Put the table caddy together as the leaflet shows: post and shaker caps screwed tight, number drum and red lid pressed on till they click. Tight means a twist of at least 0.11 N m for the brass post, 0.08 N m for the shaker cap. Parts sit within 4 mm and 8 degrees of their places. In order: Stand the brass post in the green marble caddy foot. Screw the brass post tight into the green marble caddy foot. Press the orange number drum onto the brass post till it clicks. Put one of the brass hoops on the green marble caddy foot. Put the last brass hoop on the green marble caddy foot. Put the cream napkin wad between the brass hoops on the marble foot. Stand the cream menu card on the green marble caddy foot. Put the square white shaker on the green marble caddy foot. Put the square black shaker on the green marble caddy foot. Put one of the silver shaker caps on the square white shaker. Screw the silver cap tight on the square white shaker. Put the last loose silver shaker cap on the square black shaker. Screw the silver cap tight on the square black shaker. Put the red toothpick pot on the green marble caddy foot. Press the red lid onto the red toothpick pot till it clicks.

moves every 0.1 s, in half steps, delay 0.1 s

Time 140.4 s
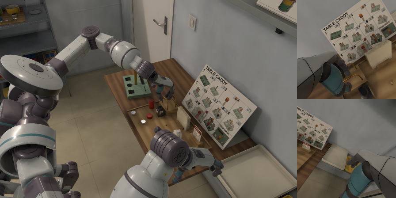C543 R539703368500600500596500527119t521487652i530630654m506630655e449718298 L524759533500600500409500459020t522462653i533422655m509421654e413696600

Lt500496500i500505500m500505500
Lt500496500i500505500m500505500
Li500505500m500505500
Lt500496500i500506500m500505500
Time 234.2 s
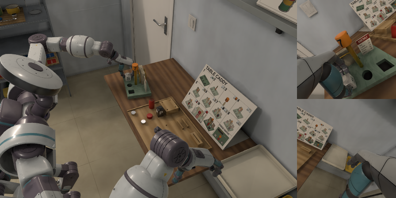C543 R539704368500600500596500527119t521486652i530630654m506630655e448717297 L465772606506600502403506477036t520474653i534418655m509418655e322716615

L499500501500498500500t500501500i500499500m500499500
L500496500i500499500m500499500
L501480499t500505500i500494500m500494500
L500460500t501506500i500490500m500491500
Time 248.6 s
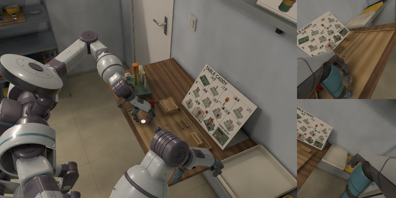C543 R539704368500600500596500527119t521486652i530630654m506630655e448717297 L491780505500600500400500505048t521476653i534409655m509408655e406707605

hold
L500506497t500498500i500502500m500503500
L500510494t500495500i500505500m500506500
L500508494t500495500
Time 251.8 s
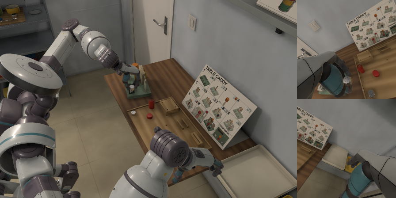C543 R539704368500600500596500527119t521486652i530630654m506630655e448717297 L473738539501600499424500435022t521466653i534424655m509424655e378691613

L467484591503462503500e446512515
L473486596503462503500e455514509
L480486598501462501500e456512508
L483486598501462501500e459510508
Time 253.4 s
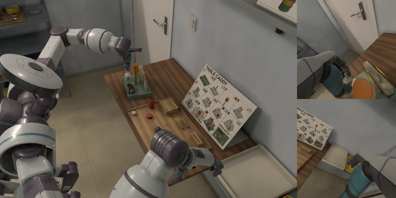C543 R539704368500600500596500527119t521486652i530630654m506630655e448717297 L464756605501600500518500402022t521466653i534424655m509424655e361704618

L500530503500498500500
hold
L500500500
hold
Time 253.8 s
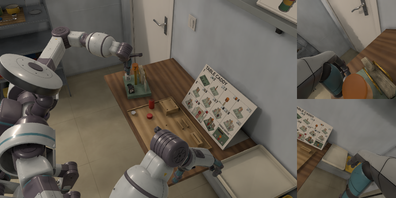C543 R539704368500600500596500527119t521486652i530630654m506630655e448717297 L464761606501600500519500402022t521466653i534424655m509424655e361705618

hold
L497500503
L494504506
L494508506
L497510503
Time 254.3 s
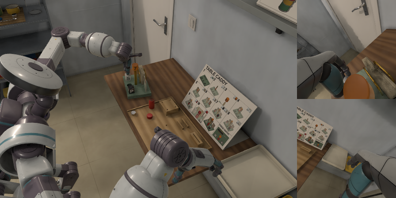C543 R539704368500600500596500527119t521486652i530630654m506630655e448717297 L463762607501600500519500402022t521466653i534424655m509424655e360706618

L500510500t500485496i498508497m500507497
L500510500
L500510500
L500508500
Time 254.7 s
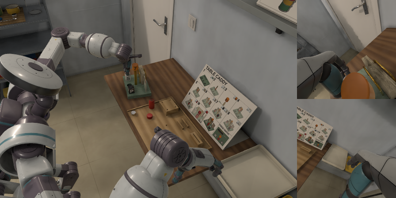C543 R539704368500600500596500527119t521486652i530630654m506630655e448717297 L463764607501600500519500402022t520467653i534424654m509424654e360707618

hold
hold
L501502501500510500500
L501502501500522503500e482496499
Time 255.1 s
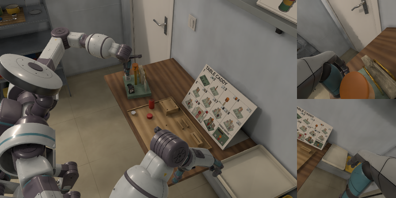C543 R539704368500600500596500527119t521486652i530630654m506630655e448717297 L463765607501600500518500402022t520467653i534424654m509424654e360707618

L500502500500540503500
L500502500500560500500t502484496i499507498m499507498
L499502501499578499500
L499502501499592499500
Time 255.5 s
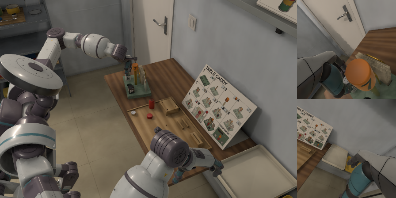C543 R539704368500600500596500527119t521486652i530630654m506630655e448717297 L463765607499600500483500401022t520467653i534424654m509424655e352708618

L500502500499598499500
L500502500497598497500
L501502501499592496500
L501502501499586496500
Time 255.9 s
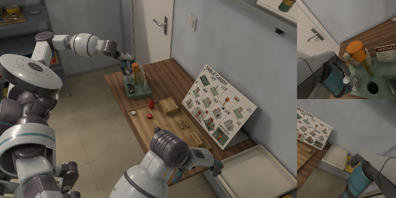C543 R539703368500600500596500527119t521486652i530630654m506630655e448717297 L464765607499600501418499443022t521467653i534424654m509425655e330715617

L500500500497580497500
L500502500496576499500
L500502500496574499500
L500502500497572497500
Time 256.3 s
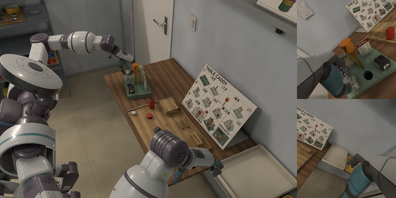C543 R539704368500600500596500527119t521486652i530630654m506630655e448717297 L464765606499600501400499497022t521467653i534424654m509425655e325716615

L501502499499572499500
L500502500499574501500
L500504500499578501500
Re501500499 L500502500497582500500e560480511
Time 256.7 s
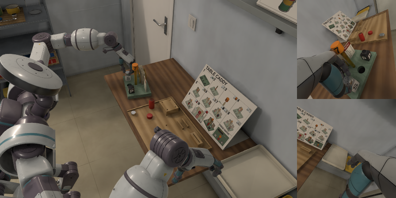C543 R539703368500600500596500527119t521486652i530630654m506630655e448717297 L464765606500600501413500550022t521467653i534424654m509425655e331715617

L500502500497588503500
L500502500500594503500
Re499500499 L500504497500598503500e600476506
L499502499500598503500
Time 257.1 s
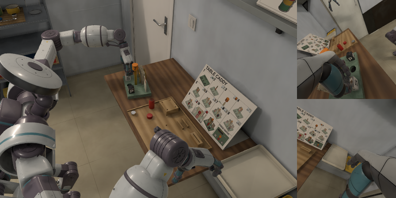C543 R539704368500600500596500527119t521486652i530630654m506630655e448717297 L464765606501600501464500593022t521467653i534424654m509425655e348710618

L500500500499586504500
Re499500499 L501502499499570504500e579482496
L501502499501544504500
hold
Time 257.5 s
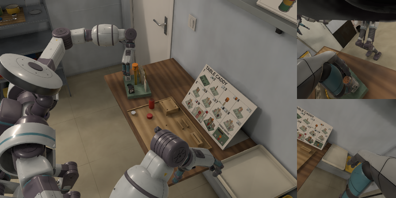C543 R539704368500600500596500527119t521486652i530630654m506630655e448717297 L464765606501600499514500599022t521466653i534424654m509425655e363707618

hold
hold
Lt501487497i499507498
L500502503t500495499i499503499m500503499
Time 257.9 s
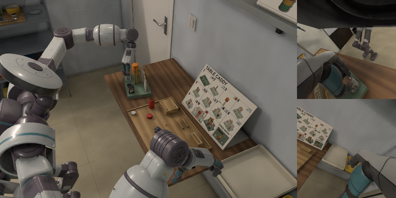C543 R539703368500600500596500527119t521486652i530630654m506630655e448717297 L463765606500600500515500599022t521467653i534424654m509425655e364706618

L500502506500498500500t500501500i500499500m500499500
L499500504500494500500
L499502504500490500500i500499500m500499500
L500502503500474500500t500501500i500499500m500499500
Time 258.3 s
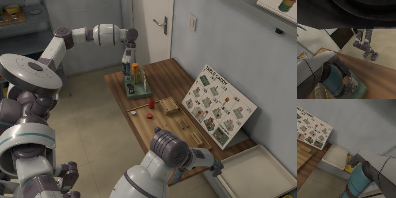C543 R539704368500600500596500527119t521486652i530630654m506630655e448717297 L463765606500600500512500599026t521468653i534422654m509423655e363707618

L499500501500452500500t500502500i500498500m500498500
L497500500501428499500t500506500i500493500m500493500
L497500500500410497500t501504500m500490499
L497498500500402497500t501501500m500493499
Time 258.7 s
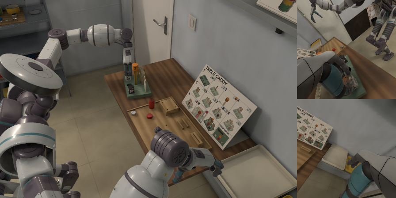C543 R539704368500600500596500527119t521486652i530630654m506630655e448717297 L463766607499600501463499593037t521473653i534416654m509416655e349710618

L497498500500404497500t501498500m500498500
L499496499499410496500t500497500
L499498499499414496500
L499498499501418496500
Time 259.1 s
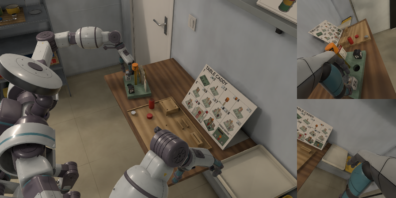C543 R539704368500600500596500527119t521486652i530630654m506630655e448717297 L463765607498600500413498549036t521470653i534415655m509414655e331714617

L500498497501422496500
L500498497500426497500
L501498499500426497500e480510495
L501498499501426499500
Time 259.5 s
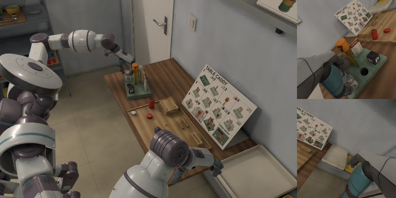C543 R539703368500600500596500527119t521486652i530630654m506630655e448717297 L463765606499600499400499501036t521470653i534415655m509414655e325715615

L501498499503426497500
L501498499503422497500
L501500499503418500500
Re501500499 L501498499501414501500e564478512
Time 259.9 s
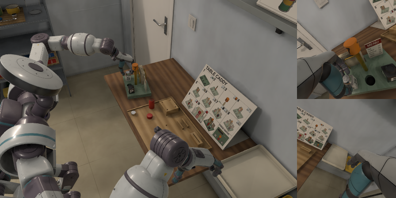C543 R539703368500600500596500527119t521486652i530630654m506630655e448718298 L463765606500600499420499440036t521470653i534415655m509414655e328716616

L504500499501408501500
Re499500499 L504498499504402501500e602462510
L501502499503400503500
L503494500503406503500
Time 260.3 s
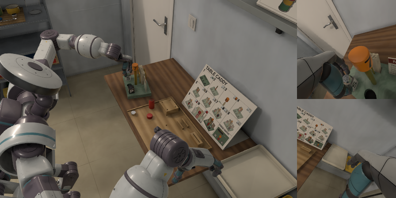C543 R539704368500600500596500527119t521486652i530630654m506630655e448718298 L463766606501600499469499405036t521470653i534415655m509414655e342711618

Re499500499 L501500499501422504500e595474498
L501498499503446503500
L500496500503472503500
hold
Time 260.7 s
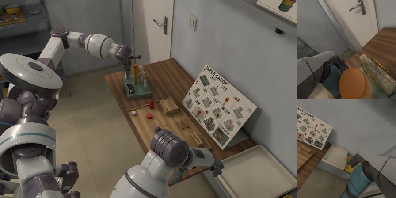C543 R539704368500600500596500527119t521486652i530630654m506630655e448717298 L464765606501600500519500402036t521470653i534415655m509414655e360706618

hold
hold
L501502501501502501500t500496500i499503500m500504500
Lt500495500i499505500m500505500
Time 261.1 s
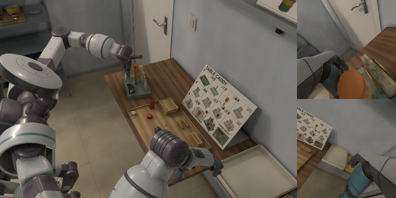C543 R539704368500600500596500527119t521486652i530630654m506630655e448717298 L464765606500600500519500402034t521469653i534415655m509415655e361706618

L499502501500504500500t500495500i500505500m500506500
Lt500495500i500505500m500506500
L499500501500504500500t500501500i500499500m500506500
L500500500500504500500t500497499i500501500m500501499
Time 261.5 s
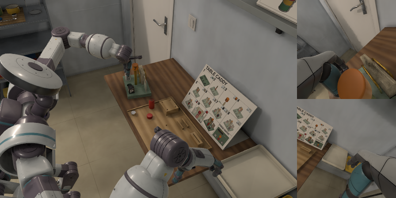C543 R539703368500600500596500527119t521486652i530630654m506630655e448717298 L463765606500600500517500401026t521466654i534419655m509421655e360706618

L501500499500504500500t501491498i499504499m500503498
L501498499500506500500t501487497i499506499m500503498
L500498500500510500500t500491498i499504499
L499498501500518500500t500490497i500505498m500504498
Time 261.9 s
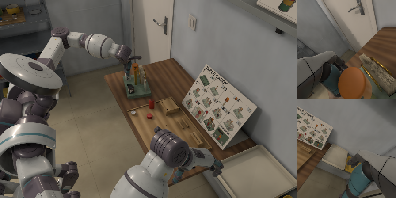C543 R539704368500600500596500527119t521486652i530630654m506630655e448717298 L464765606500600500513500401024t522465653i533419655m509420655e360706618

L497500500500538500500
L499500501499558499500m500505498
L499500501499580499500t500489498
L499500501499596499500t501487497i499506499m500506498
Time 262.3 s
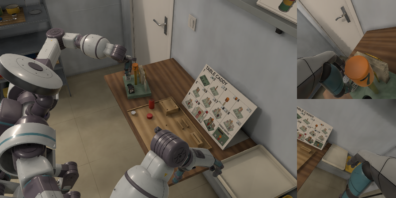C543 R539704368500600500596500527119t521486652i530630654m506630655e448717298 L464766606499600500471500404024t522464653i534420654m509421654e347710618

L497500500499600499500t501486497i498507499
L497500500499594499500
L499500501499588496500
L499500501497582497500
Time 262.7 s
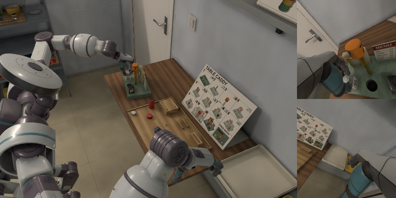C543 R539703368500600500596500527119t521486652i530630654m506630655e448717297 L463766606498600501421499439024t522464653i533419655m509421654e332714617

L497500503497578497500
L500500503497576497500e476510493
Re499498499 L500500503496574499500
L501500501497574500500
